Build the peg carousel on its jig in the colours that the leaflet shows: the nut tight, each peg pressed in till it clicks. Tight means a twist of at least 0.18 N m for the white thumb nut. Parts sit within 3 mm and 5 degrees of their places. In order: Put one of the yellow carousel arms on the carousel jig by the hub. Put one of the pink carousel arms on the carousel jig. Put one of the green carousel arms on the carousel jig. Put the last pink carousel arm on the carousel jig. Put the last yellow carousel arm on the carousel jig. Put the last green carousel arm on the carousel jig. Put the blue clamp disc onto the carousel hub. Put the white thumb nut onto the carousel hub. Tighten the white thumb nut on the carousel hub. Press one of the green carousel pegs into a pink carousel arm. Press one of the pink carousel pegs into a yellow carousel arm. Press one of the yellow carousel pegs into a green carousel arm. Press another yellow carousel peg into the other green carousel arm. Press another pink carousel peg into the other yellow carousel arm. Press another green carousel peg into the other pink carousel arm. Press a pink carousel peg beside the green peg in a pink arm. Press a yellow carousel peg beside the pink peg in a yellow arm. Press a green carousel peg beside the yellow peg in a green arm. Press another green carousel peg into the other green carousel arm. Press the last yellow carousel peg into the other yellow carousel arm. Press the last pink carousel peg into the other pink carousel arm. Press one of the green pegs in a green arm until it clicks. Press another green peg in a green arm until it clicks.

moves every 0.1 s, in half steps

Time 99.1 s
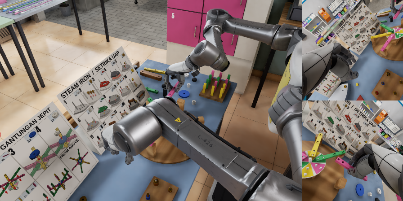C541 R521660456497600502411497545010t516537634i526564636m506563635r489546561e575613528 L477638353500600500561500421032t515473634i525425635m507425635r489456571e565592285

R505506429t502527489e464462438
R505518448t502527489e473494456
R504530467498500501500t502527489e482516470
R503534484t502527489
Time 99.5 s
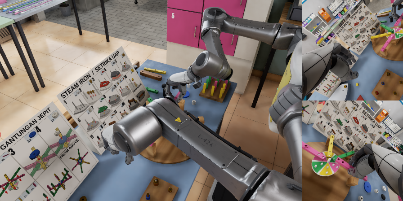C541 R521665443498600502411497546010t516537634i526564636m506563635r489546561e569609517 L477638353500600500561500421032t515473634i525425635m507425635r489456571e565591285

R503528495t502527489
R504520501t502527489
R503512503t502527489
R503504501t502527489
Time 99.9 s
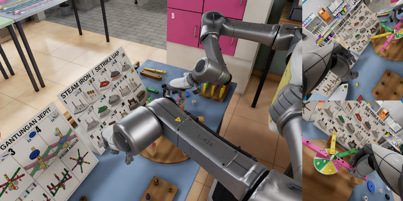C541 R521670443498600501411497546010t516537634i526564636m506563635r489546561e569613517 L477638353500600500561500421032t515473634i525425635m507425635r489456571e565591285

Rt502527489
Rt502527489
Rt502527489
Rt502527489
Rt502527489
Rt502527489
R503496501t502527489
Rt502527489
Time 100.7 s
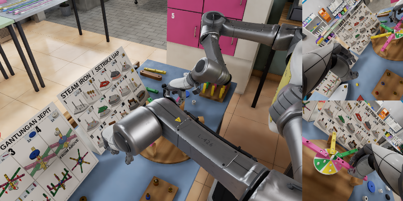C541 R521670443498600501411497546010t516537634i526564636m506563635r489546561e569613517 L477638353500600500561500421032t515473634i525425635m507425635r489456571e565591285

Rt502527489
Rt502527489
R503498501t502527489
R505500503501500502500t502527489
R509500501502502506500t502527489
R509500501502502506500t502527489
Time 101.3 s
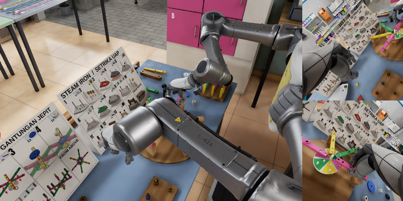C541 R522670443495600502412495546010t516537634i526564636m506563635r489546561e569613517 L477638353500600500561500421032t515473634i525425635m507425635r489456571e565591285

R504502501t502527489
R503502501503500501500t502527489
R503502501t502527489
R502502499t502527489
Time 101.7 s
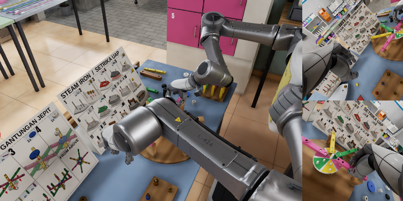C541 R522671443494600503412493546010t516537634i526564636m506563635r489546561e568614517 L477638353500600500561500421032t515473634i525425635m507425635r489456571e565591285

R503502501t501527489
R503502501t501527489
R503504501t501527489
R503506501t501527489
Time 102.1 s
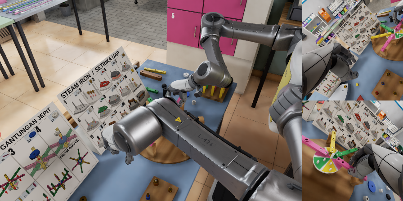C541 R522672443494600503412493546010t516537634i526564635m506564635r489546561e568614516 L477638353500600500561500421032t515473634i525425635m507425635r489456571e565591285

R503506501t501527489
R503504501t501527489
R503504501t501527489
R503504501t501527489
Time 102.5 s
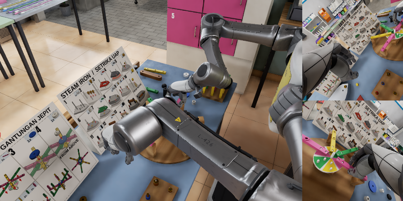C541 R522673443494600503412493546010t516537634i526564635m507564635r489546561e568615517 L477638353500600500561500421032t515473634i525425635m507425635r489456571e565591285

R502502499t501527489
R502500499t501527489
Rt501527489
Rt501527489
Rt501527489
Rt501527489
Rt500514495i499492497m500493497
Rt500501500i500499500m500499500
Rt500499500i500501500m500501500
hold
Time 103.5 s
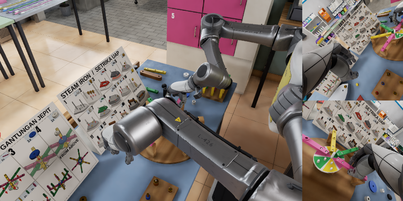C541 R522673443494600503412493546014t516535635i526565636m507565635r489546561e568616516 L477638353500600500561500421032t515473634i525425635m507425635r489456571e565591285

Rt500500499i500501500m500501500
Ri500501500m500501500
Rt499496500i500505500m500505500
Rt499492500i500508500m500509500r500498505
Rr500499506
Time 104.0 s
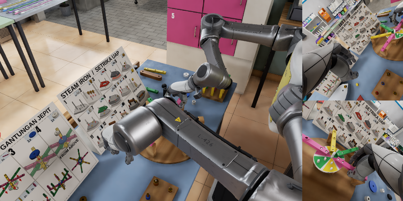C541 R522674443494600503412493546025t515530634i526571636m507572635r489545563e568616516 L477638353500600500561500421032t515473634i525425635m507425635r489456571e565591285

Rt499496500m500504500r500499506
Rr500499506
hold
Rr500499503
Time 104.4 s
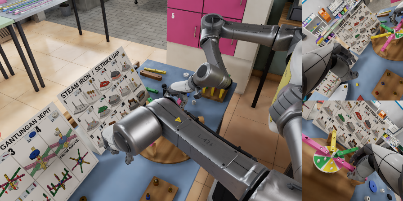C541 R522674443494600503412493546030t515527634i526574636m507574635r489544570e568616516 L477638353500600500561500421032t515473634i525425635m507425635r489456571e565591285

hold
Rr500500501
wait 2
R503494501
R503486501
R505474503
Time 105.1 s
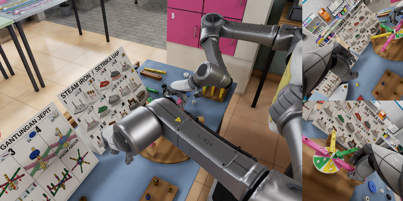C541 R522672443494600503412493546030t515527634i526574636m507574635r489544571e568615516 L477638353500600500561500421032t515473634i525425635m507425635r489456571e565591285

R504462505
R502452514
R500450527500498500500e514464525
R495464552500492500500
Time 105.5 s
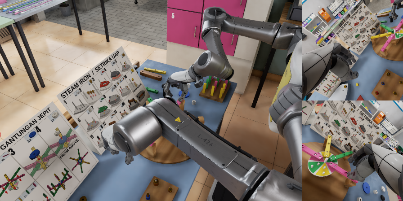C541 R522662448494600503411493545030t515527634i526574636m507574635r489544571e570609520 L477638353500600500561500421032t515473634i525425635m507425635r489456571e565590285

R490480574500484500500
R488492581498474501500
R491498576498468501500
R493500569500468500500
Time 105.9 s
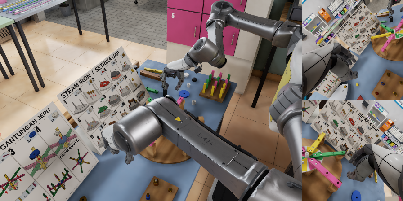C541 R519661465494600502404494526030t515527634i526574636m507574635r489544571e582608537 L477638353500600500561500421032t515473634i525425635m507425635r489456571e565590285

R491500566500468500500
R492502561500468500500
R492502559498468501500e560496550
R493500559498468501500e558494543
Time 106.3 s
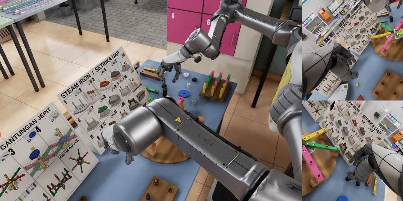C541 R516662478494600500400494502030t515527634i526574636m507574635r489544571e596608549 L477638353500600500561500421032t515473634i525425635m507425635r489456571e565591285

R495498556500466500500
R496500554500466500500
R497502551498468501500
R495502550498468501500
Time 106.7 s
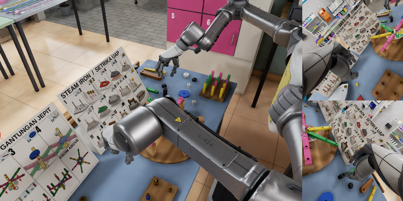C541 R515662488494600499402494479030t515527634i526574636m507574635r489544571e607607557 L477638353500600500561500421032t515473634i525425635m507425635r489456571e565591285

R493502550500468500500
R493502550500468500500
R491500551500468500500
R492500553500468500500e506476500
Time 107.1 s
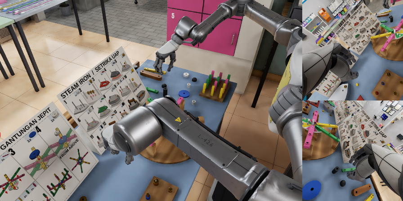C541 R513663501495600498412495452030t515527634i526574636m507574635r489544571e612603559 L477638353500600500561500421032t515473634i525425635m507425635r489456571e565591285

R494500552500468500500
R495498550500468500500
R495500552500466500500
R496500554500466500500
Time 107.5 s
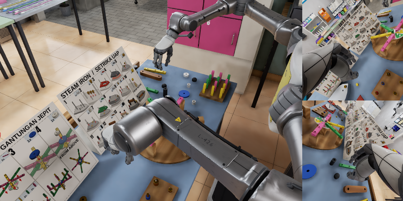C541 R511663511496600496425494435030t515527634i526574636m507574635r489544571e613602559 L477638353500600500561500421032t515473634i525425635m507425635r489456571e565591285

R496502554502466499500
R495502556502466499500
R493502559502468499500
R491502564501468497500
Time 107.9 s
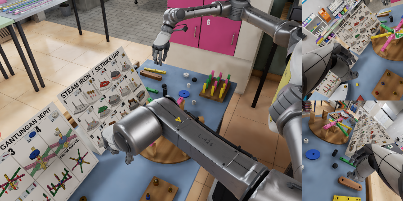C541 R509664525497600496446495416030t515527634i526574636m507574635r489544571e609609558 L477638353500600500561500421032t515473634i525425635m507425635r489456571e565591285

R488500569501466497500e449518472
R490506574500466500500e440516464 Le494496502
R491516578502470499500
R492536568502478499500
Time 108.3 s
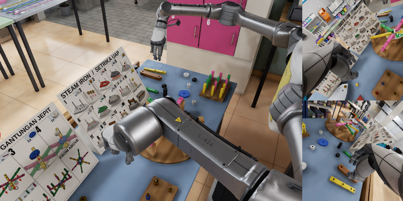C541 R506666541498600494468494406030t515527634i526574636m507574635r489544571e598613551 L477638353500600500561500421032t515473634i525425635m507425635r489456571e565591285

R494552552502488499500
R501566529
R504564511
R505554503504500499500
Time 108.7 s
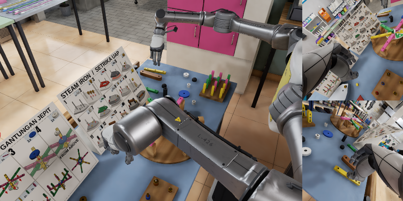C541 R505680547498600494471494405030t515527634i526574636m507574635r489544571e591621546 L477638353500600500561500421032t515473634i525425635m507425635r489456571e565591285

R504540499
R504526499
R504516501
R504506501
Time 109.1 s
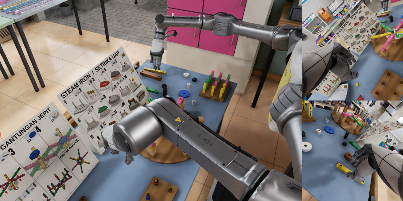C541 R505686547499600495471495404030t515527634i526574636m507574635r489544571e590625544 L477638353500600500561500421032t515473634i525425635m507425635r489456571e565591285

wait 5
R504498499
hold
hold
R506500498
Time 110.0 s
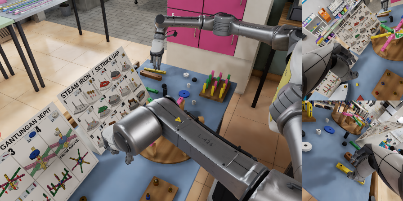C541 R505686546499600495471495404030t515527634i526574636m507574635r489544571e590625545 L477638353500600500561500421032t515473634i525425635m507425635r489456571e565591285

R506502498
R504506499
R504510499500502500500
R504514499e494502494
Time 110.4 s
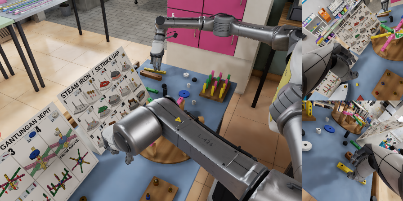C541 R506688546499600495470495405030t515527634i526574636m507574635r489544571e591626545 L477638353500600500561500421032t515473634i525425635m507425635r489456571e565591285

R506518498500502500500
R504518501
R503516501
R504514499
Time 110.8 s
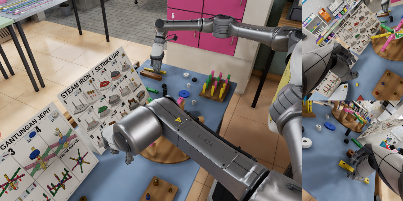C541 R506692546499600495470495405030t515527634i526574636m507574635r489544571e590627544 L477638353500600500561500421032t515473634i525425635m507425635r489456571e565592285

R504512501
R504508501
hold
R504502499
hold
